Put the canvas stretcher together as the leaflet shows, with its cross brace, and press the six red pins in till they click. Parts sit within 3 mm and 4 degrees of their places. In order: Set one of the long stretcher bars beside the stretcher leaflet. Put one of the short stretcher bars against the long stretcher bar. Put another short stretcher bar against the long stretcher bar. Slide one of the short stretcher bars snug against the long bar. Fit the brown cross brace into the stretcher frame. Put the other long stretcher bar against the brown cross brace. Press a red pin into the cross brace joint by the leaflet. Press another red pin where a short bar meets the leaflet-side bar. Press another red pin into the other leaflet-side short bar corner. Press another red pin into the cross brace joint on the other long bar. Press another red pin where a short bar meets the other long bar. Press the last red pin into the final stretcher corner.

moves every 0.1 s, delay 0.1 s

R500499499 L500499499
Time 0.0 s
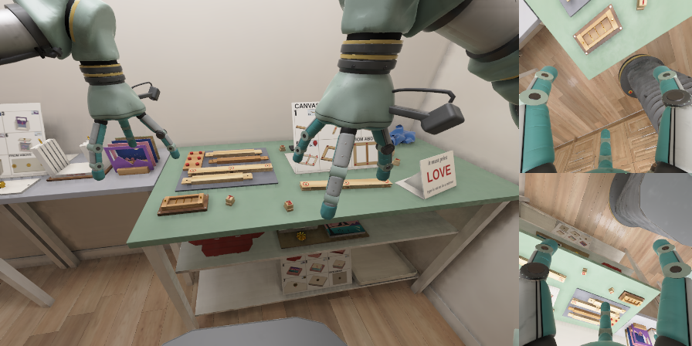C534 R530542311500600501400500491142t500418647i571541647m429541647e594511304 L431549343499600500600501509142t500582647i571459647m429459647e395509286 E494533

R500497499 L500497499
R500492499e499494501 L500492499e502494502
R500484498e499486501 L501484498e502486502
R500475498e499477500 L501475498e502477502
R500468498e499471499 L501467498e504471502
R500467498e499469499 L500466499e504470502
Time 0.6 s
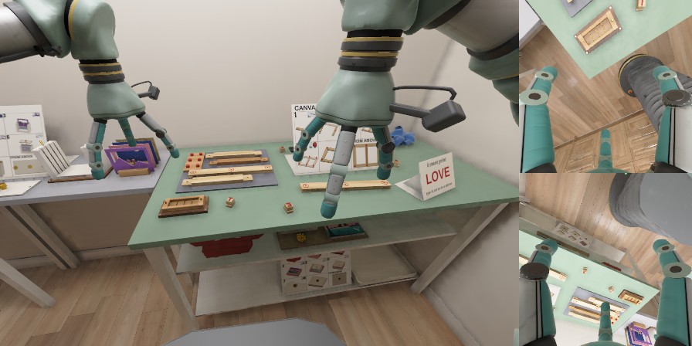C534 R530541311500600501400500491142t500418647i571541647m429541647e594510304 L431548343499600500600501509142t500582647i571459647m429459647e396508285 E494533

R500467499e499469499 L500466499e504470502
R501469499e499471500 L500469499e503472502
R500471499e500473501 L500472499e502474503
R501472499e500474501 L500473499e501474503
R500471499e500473501 L500472498e501473503
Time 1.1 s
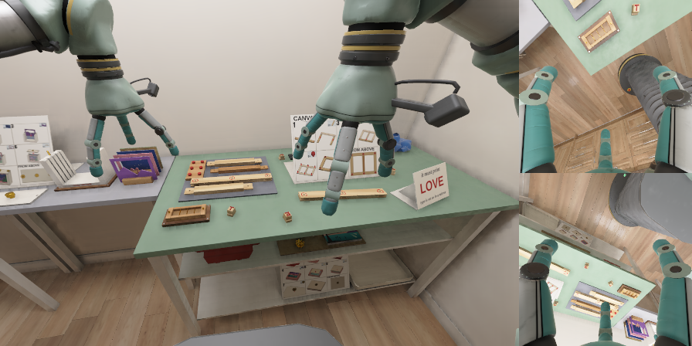C534 R530540311500600501400500491142t500418647i571541647m429541647e594509303 L431547343499600500600501509142t500582647i571459647m429459647e396507285 E494533

R500471499e500472501 L500470498e502472502
R500471498e499473501 L501470498e502472502
R500472498e499473501 L501471498e502473503
R500473498e500474502 L501472499e501474503
R500476499e500476504 L500476499e499476504
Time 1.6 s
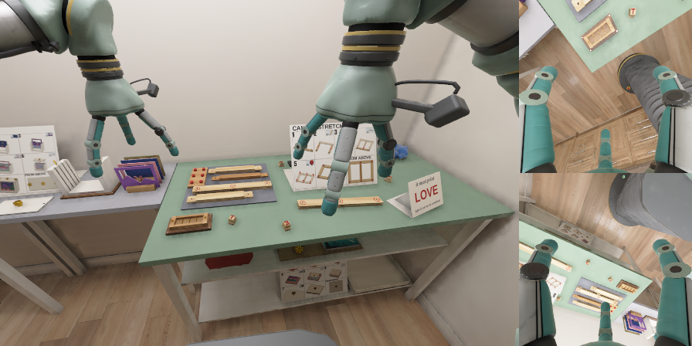C534 R530540311500600501400500491142t500418647i571541647m429541647e594509303 L431547343499600500600501509142t500582647i571459647m429459647e396507285 E494533

R501482499e501483504 L500483499e499482504
Re500491503
hold
hold
hold
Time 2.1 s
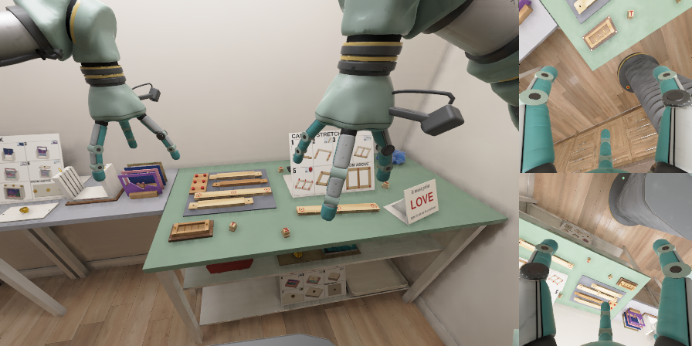C533 R530542311500600501400500491142t500418647i571541647m429541647e594511304 L431550343499600500600501509142t500582647i571459647m429459647e395509286 E494533

hold
hold
E501501
E517507
E545520
E579535
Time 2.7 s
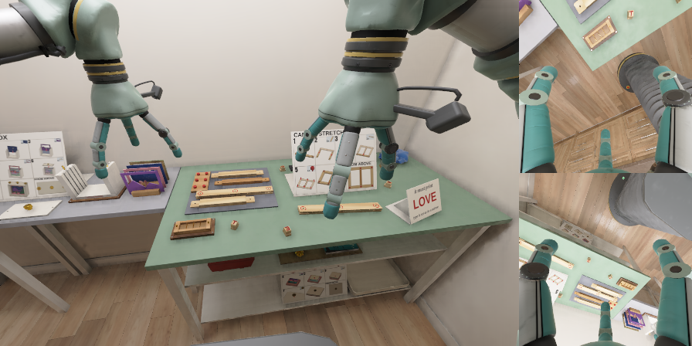C534 R533541310500600501400500493142t500418647i571541647m429541647e596511302 L434549345499600500600501507142t500582647i571459647m429459647e397508288 E496534

E604546
E609549
E593541
E560527
R499499499
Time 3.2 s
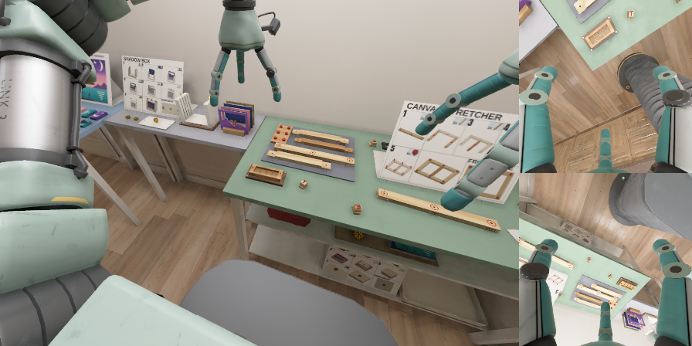C546 R567537288500600500408500540142t500418647i571541647m429541647e620506251 L496544364500600501592501460142t500582647i571459647m429459647e437504331 E523546

hold
hold
hold
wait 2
B500500499
B503499493
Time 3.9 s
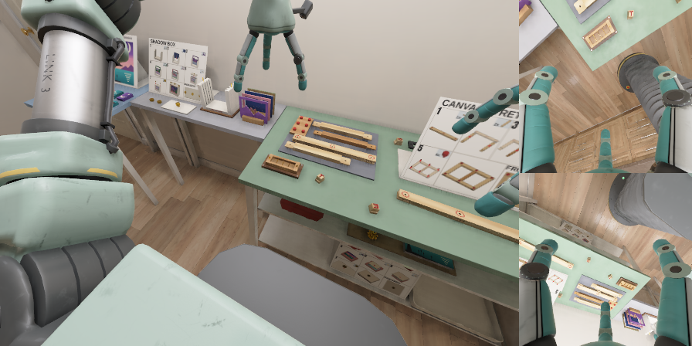C548 R571536284500600500411500546142t500418647i571541647m429541647e621505244 L505544365500600501589501454142t500582647i571459647m429459647e444503335 E527548

B509497482
B515495470
B521494458
B526492446
B531490436
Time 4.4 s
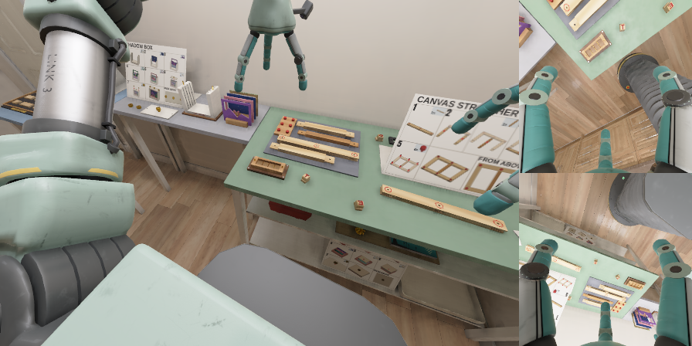C548 R571536284501600500411500546142t500418647i571541647m429541647e620505246 L505544365500600501589500454142t500582647i571459647m429459647e442503334 E527548

L501498498 B535488429
B537486423
B539485418
B540485416
B541486416
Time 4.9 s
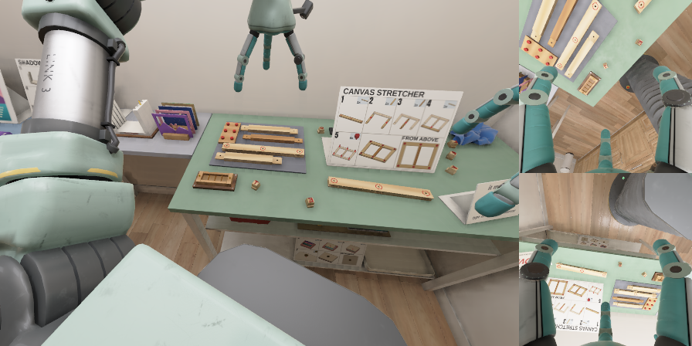C548 R571536284500600500411500546142t500418647i571541647m429541647e619505245 L505544365500600500589500454142t500582647i571459647m429459647e440503332 E527548

B539486418
B538486422
B535487427
B532489435
B527491444
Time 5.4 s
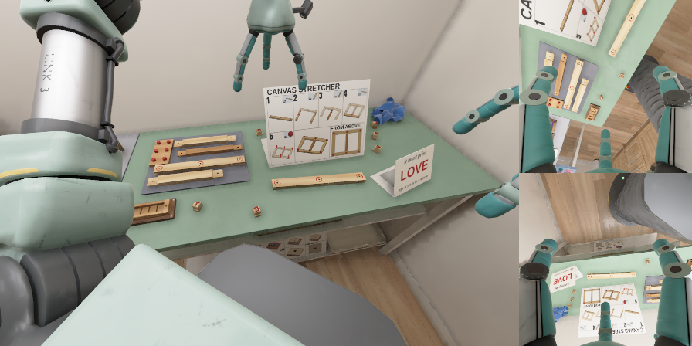C548 R571536284500600500411500546142t500418647i571541647m429541647e619505245 L505544364500600500589501454142t500582647i571459647m429459647e439503332 E527548

B522493455
B516495466
B510497479
hold
hold
